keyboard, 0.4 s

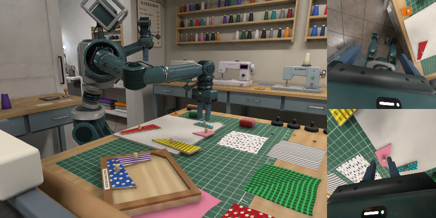R 173 266 943, 1 100 1, -58 0 82, 33. L -109 30 1410, 0 100 0, 18 0 -98, 110. Base. Camera 1201, 0 24 97, 100 1 0

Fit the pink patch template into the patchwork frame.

R> d17 f18 w16 q7
